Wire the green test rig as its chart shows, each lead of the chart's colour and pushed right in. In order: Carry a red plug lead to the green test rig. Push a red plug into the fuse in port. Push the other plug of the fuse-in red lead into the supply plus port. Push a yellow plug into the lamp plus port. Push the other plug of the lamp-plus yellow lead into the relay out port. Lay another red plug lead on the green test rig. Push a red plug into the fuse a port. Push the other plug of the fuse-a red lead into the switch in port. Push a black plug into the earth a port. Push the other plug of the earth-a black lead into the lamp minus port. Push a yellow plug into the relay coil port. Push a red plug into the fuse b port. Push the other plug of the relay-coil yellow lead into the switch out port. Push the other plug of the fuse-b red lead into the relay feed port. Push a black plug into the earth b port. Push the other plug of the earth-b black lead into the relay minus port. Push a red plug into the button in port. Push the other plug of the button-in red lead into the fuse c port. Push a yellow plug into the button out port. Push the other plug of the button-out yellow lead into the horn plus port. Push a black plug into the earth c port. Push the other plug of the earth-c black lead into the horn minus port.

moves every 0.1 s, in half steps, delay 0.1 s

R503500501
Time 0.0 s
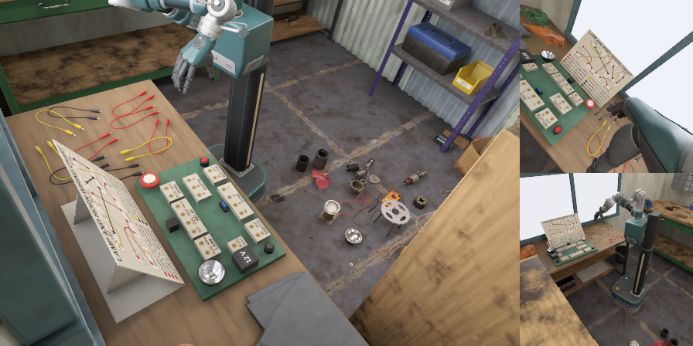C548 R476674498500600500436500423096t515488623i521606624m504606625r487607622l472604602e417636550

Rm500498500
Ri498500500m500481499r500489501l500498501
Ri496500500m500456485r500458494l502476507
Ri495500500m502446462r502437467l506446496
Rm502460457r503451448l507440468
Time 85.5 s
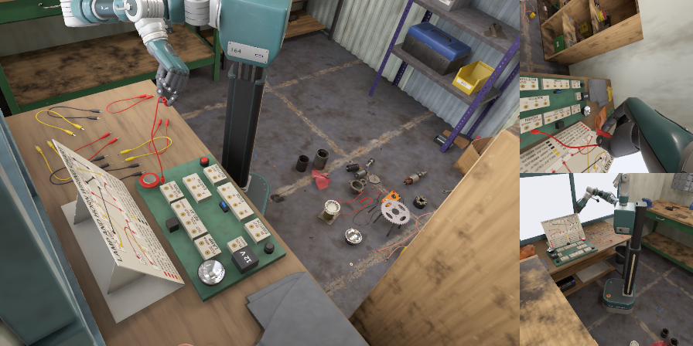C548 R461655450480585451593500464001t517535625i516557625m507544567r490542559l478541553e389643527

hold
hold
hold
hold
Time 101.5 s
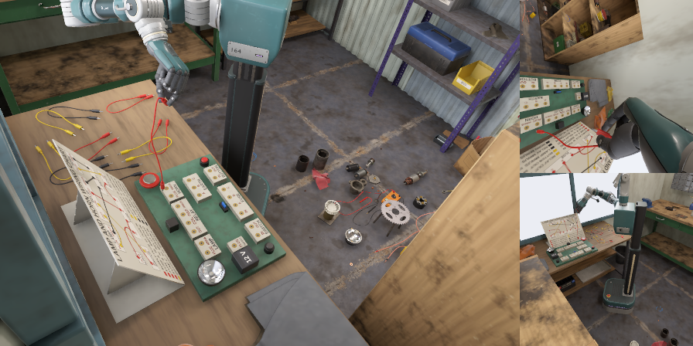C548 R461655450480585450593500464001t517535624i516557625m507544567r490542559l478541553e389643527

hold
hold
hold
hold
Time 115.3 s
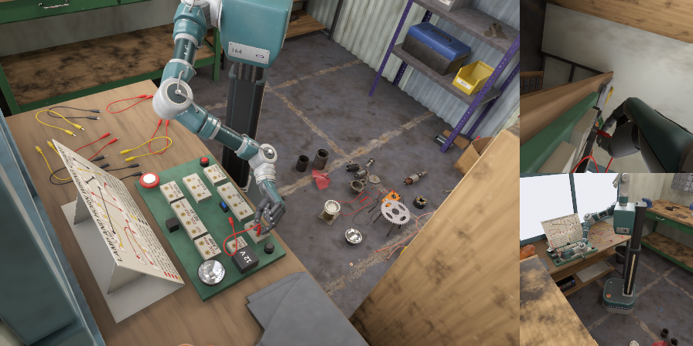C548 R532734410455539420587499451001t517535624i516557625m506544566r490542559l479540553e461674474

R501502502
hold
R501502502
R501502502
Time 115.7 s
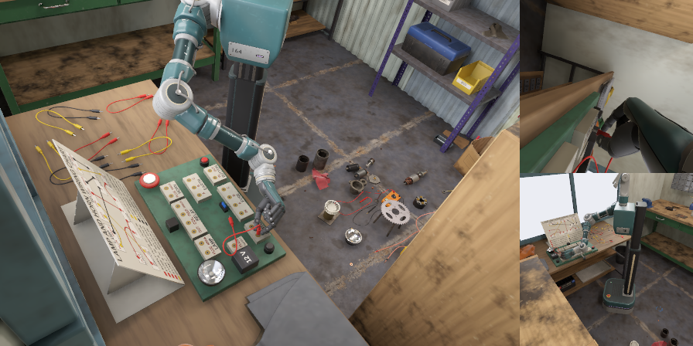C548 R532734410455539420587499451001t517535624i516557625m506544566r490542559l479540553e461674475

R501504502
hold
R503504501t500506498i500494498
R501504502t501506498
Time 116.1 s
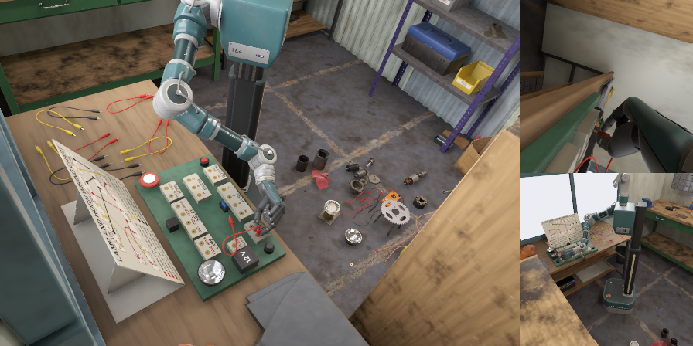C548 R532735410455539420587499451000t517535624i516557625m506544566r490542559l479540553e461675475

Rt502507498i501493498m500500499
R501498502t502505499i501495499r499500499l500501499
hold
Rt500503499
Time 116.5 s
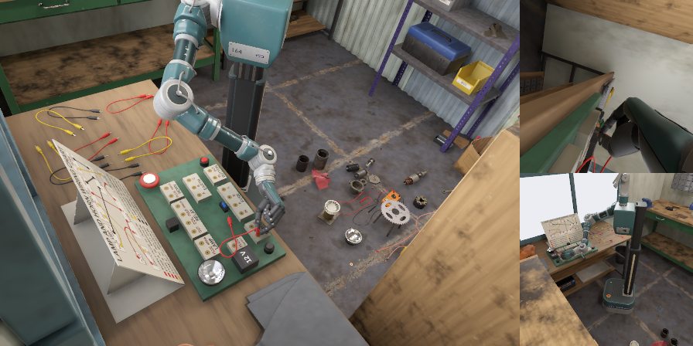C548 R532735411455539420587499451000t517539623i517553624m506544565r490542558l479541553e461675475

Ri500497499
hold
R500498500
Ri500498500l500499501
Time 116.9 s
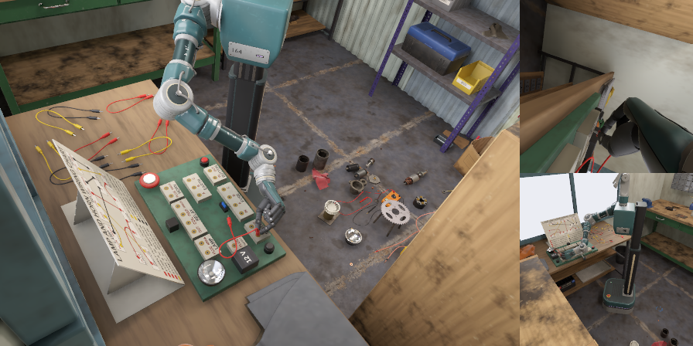C548 R532735411455539420587499451000t518540623i517552624m506544565r489542558l478541552e461675475

Rm500500501r500500501
Rt498502500i500498499
Ri500497499
hold
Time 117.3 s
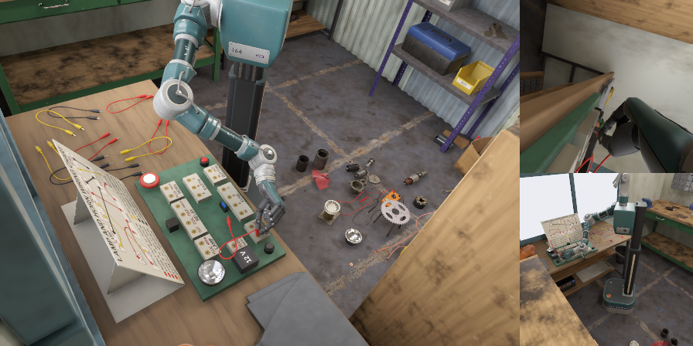C548 R532735410455539420587499451000t517540623i517552624m506544566r490542559l478540553e461675475

hold
Rt499503499
hold
Rt499502501i500499501m500499508r500498507l501499506
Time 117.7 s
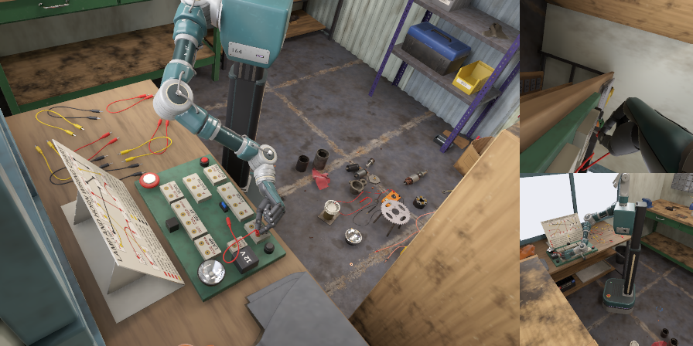C548 R532735410455539420587499451000t516540623i517552625m506544566r490542559l478540553e461675475

hold
Rt499503501
Rt500503499i501495499
Rt500509497i502490497m500500498r500501499l500500499
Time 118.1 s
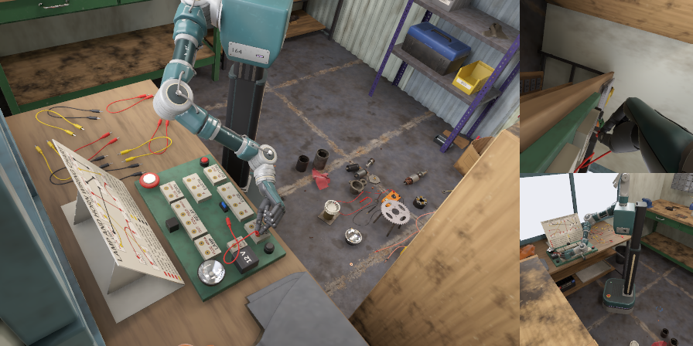C548 R532735410455539420587499451000t516540625i516552626m506543574r490540565l479539559e461675475

Rm500500497r500500497l500500497
Rt500511496i502488496m500500497
Rt500512495i501488495m500500497r500500497l501501498
Rt500510496i501490496m500500497r500500497l501501498
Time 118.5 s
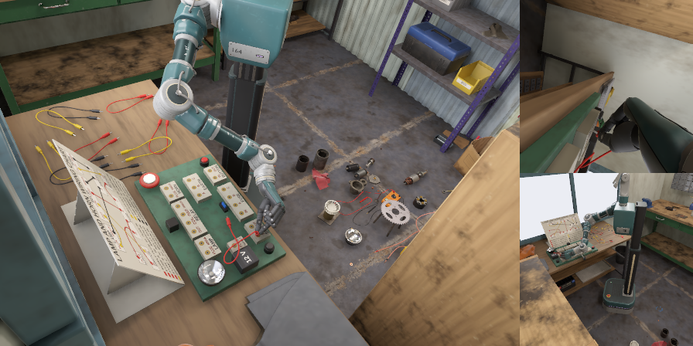C548 R532735410455539420587499451000t516541625i517550625m506543571r490540563l479539556e461675475

Rt501511496m500500497l500501498
Rt501514495i502487495m500500497r500501497l500500498
Rm500500497l500500498
Rt501514495m500500497r500501497l500501498
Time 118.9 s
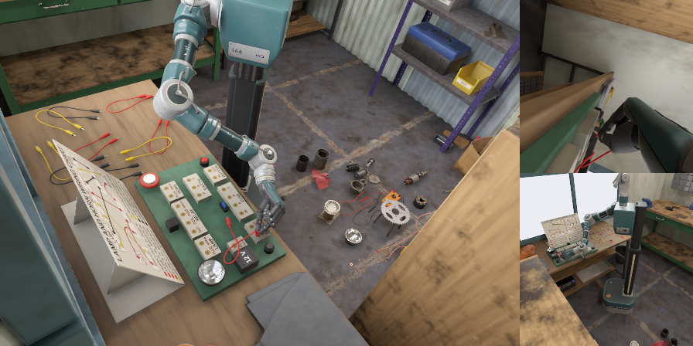C548 R532735410455539420587499451000t515542624i517551625m506543567r490541559l479540554e461675475

Rl500501498
Rm500501498r500501498
hold
Rr500501499
Rm500501499r500501499
hold
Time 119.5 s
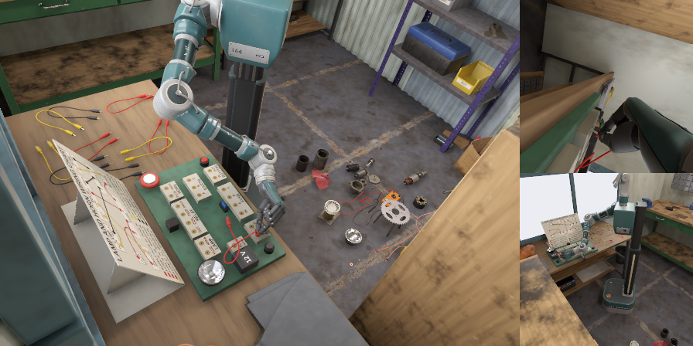C548 R532735410455539420587499451000t515542624i517551625m506545563r490542556l478541551e461675475

hold
hold
hold
hold
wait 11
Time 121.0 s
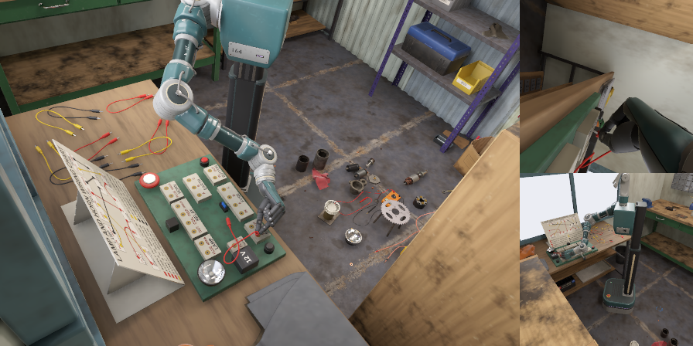C548 R532735410455539420587499451000t515542624i517551625m506545563r490543556l478541551e461675475

R504494507
R507488514502500499500
R508474516509498495500
R506462513518498490500l500501499
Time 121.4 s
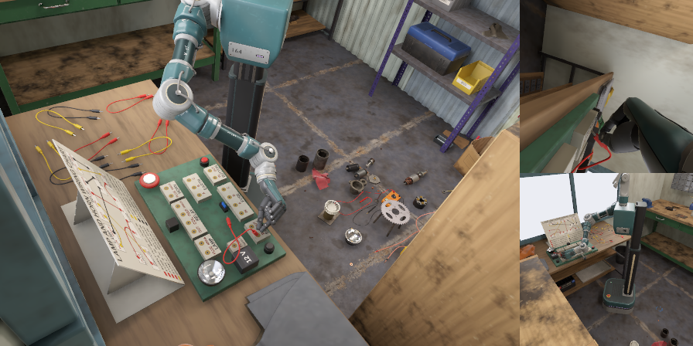C548 R533732412456542421587499451000t515542624i517551625m506545563r490543556l478541551e460674474

R504452507527496487500
R505450502533496485500r500501500
R504456499535496484500e469450489
R503466497534496482500
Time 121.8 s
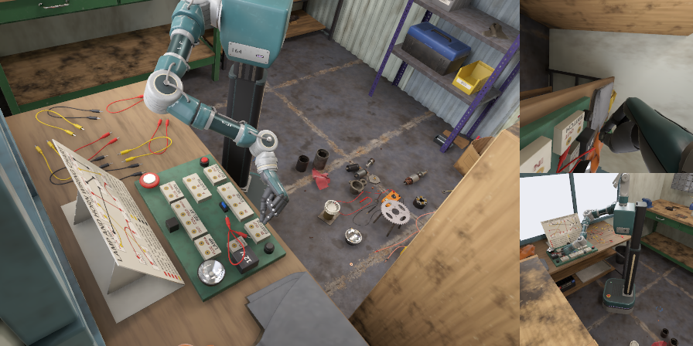C548 R534725413462559429588500453000t515542624i517551625m506545563r490543556l478542551e455667473

R501472496534496482500
R498476494534498482500
R496476493535498484500e482458496
R496478493535498484500
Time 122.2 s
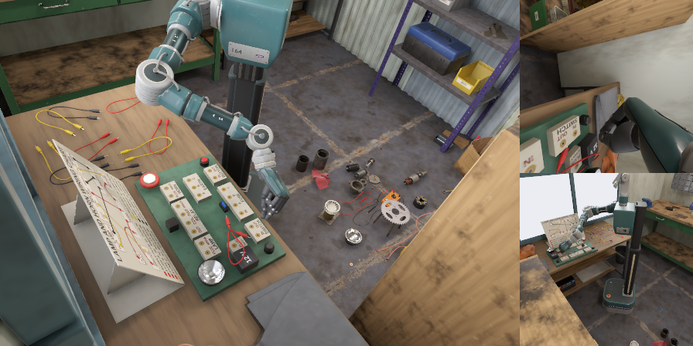C548 R534720413472579445589500455000t515542624i517551625m506545563r490543556l478542551e450659472

R492478490535498484500
R492482488535498484500
R490484484534498482500
R490486484534498482500
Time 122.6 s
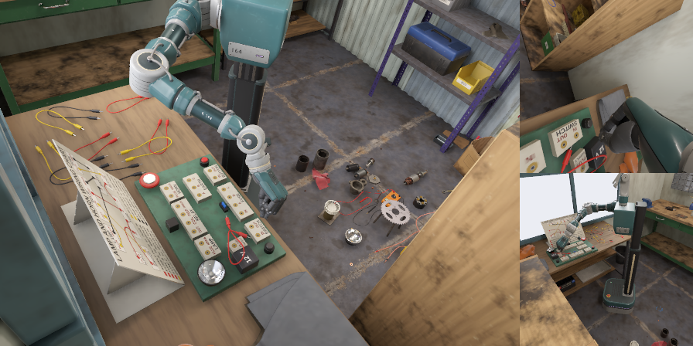C548 R533716411483592466590501457000t515542624i517551625m506545563r490543556l478542551e447652471

R490490482533498485500
R490492484531498485500e508506497
R494498487523498488500
R497498491514498493500
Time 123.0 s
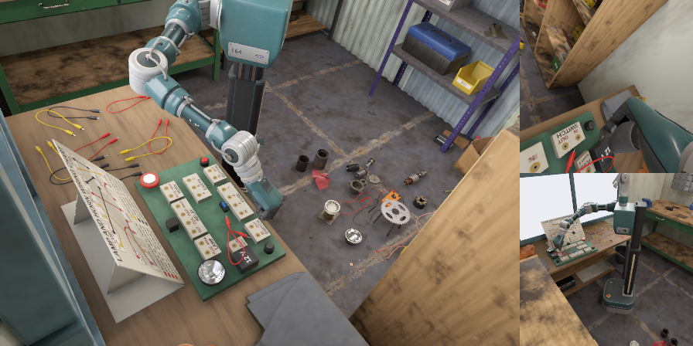C548 R531715408494599487591500458000t515542624i517551625m506545563r490543556l478542551e447651471

R501498497507500496500
R503500501504500499500
hold
hold
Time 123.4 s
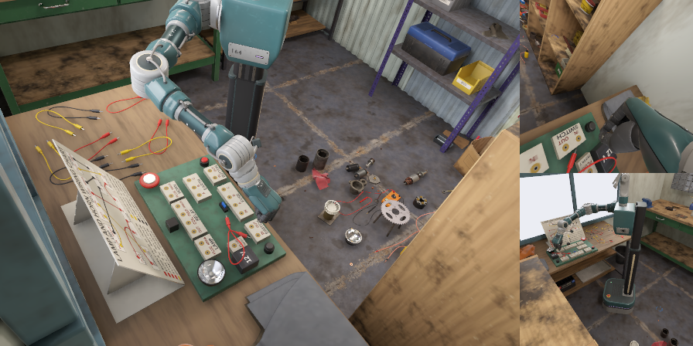C548 R531715407497600492591500458000t515542624i517551625m506545563r490543556l478542551e448653471

hold
hold
hold
R503500503
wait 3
Rt501512496i502490496
Rt500498501i500506502m500496511
Rt500478504i500529504m499506540r500498502l500499501
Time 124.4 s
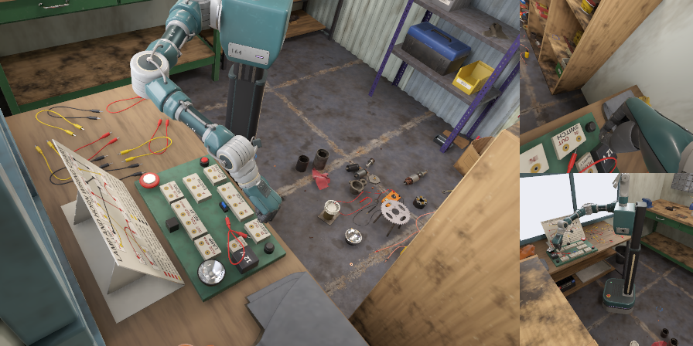C548 R531715407496600492591500459000t515542624i517551626m506545563r490543556l478542551e448653471

Rt497454500i504543501m499540558r500499503l501498503
Rt501458499i506544498m501556548r500498505l501499505
Rt501470496i506529496m501547521r500499504l501499505
Rt501484496m500523502r500497504l500499503
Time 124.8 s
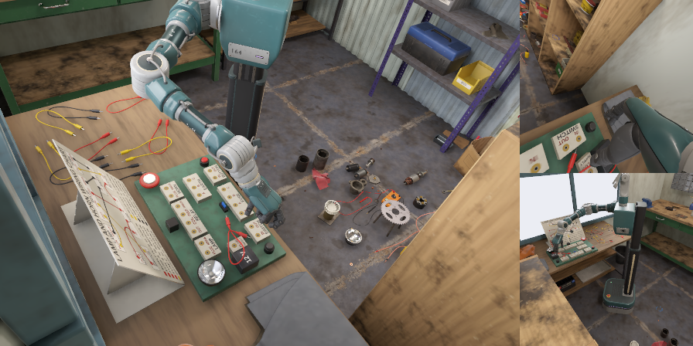C548 R531715407496600492591500459076t515499626i521595627m506586626r490541560l479541554e448653471

Ri502507498m500514499r500498504
Rt500496499l500500502
Rl500500502
Rt500510501i500493501m500493500r500501502l501499503
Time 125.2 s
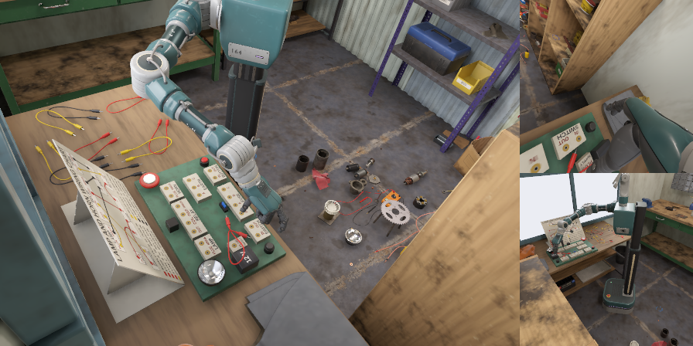C548 R531715407496600492591500459096t515488623i524606624m506606625r490539565l478540558e448653471

Rt500516501i500488501m500488500
Rt500515501i500488501m500488500
Rt500512500i500488500m500488500
Rt500513500i500488500m500488500
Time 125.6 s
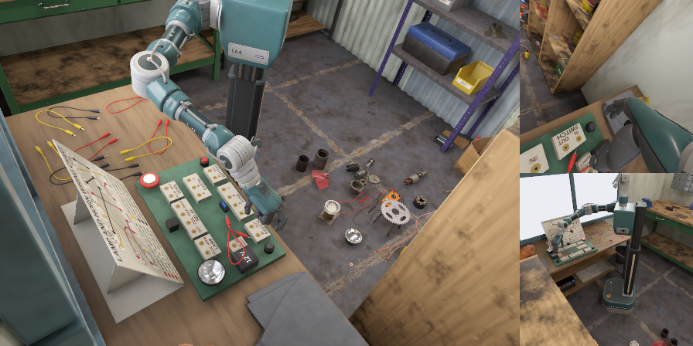C548 R531715407496600492591500459074t515504624i524593626m506593625r490540566l479539560e448653471

Rt500513500i500489500m500488500
Rt500512500i500489500m500488500
Rt500510500i500488500m500488500
Rt500509500i500488500m500488500
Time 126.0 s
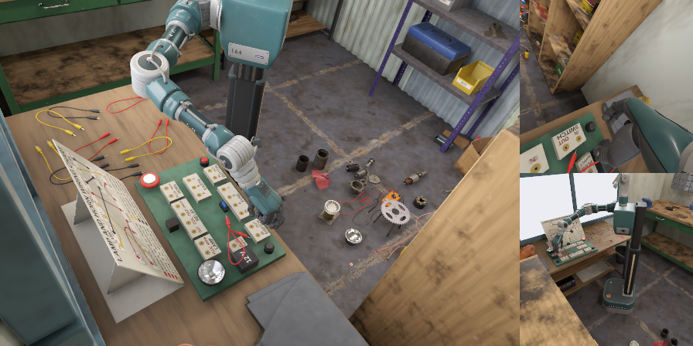C548 R531715407496600492591500458044t515519624i524578626m506578625r490540566l479539560e448653471

Rt500500499i500498500m500499500
Rt500505499i500497499m500497499r500501498l500501498
Rt500502500i500496500m500496500r500501500l500501500
Rm500495500
